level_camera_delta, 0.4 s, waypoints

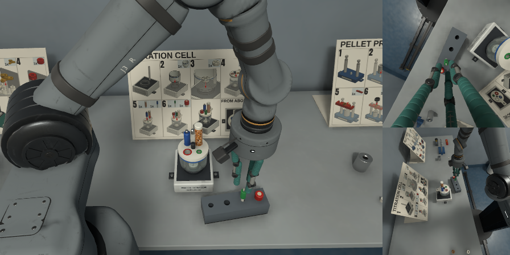R 117 572 406, -1 100 0, -97 -1 23, 24. Base. Camera 702, -2 69 73, 100 3 0

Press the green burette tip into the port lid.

R502539501500500499500 B500500500
